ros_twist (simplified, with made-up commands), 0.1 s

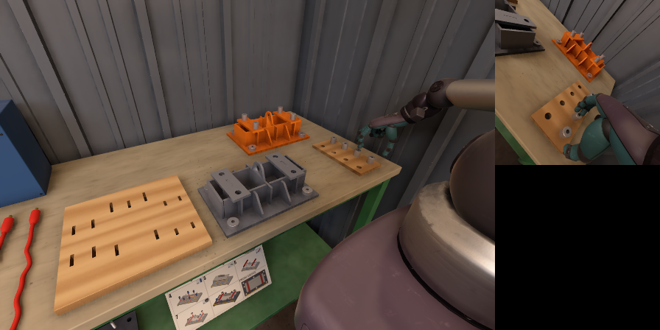R 426 -434 51, 0 0 -100, 96 27 0, 65, tips 15 9 124, 23 88 126, 6 89 126, -10 40 66, -22 39 60. Base. Camera 60 273 434, 71 -42 -56, -50 -87 1

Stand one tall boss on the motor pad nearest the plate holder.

twist: {linear: {x: 0.000, y: 0.000, z: 0.000}, angular: {x: 0.00, y: 0.00, z: 0.00}}
gripper: {position: 0.042}
thumb: {thumb_x: 0.007, thumb_y: 0.028, thumb_z: 0.000}
index: {index_x: 0.000, index_y: -0.034, index_z: 0.000}
middle: {middle_x: 0.010, middle_y: -0.041, middle_z: 0.000}
ring: {ring_x: 0.000, ring_y: 0.000, ring_z: 0.000}
little: {little_x: 0.000, little_y: 0.000, little_z: 0.000}
cmd_vel: {linear: {x: 0.000, y: 0.000}, angular: {z: 0.00}}
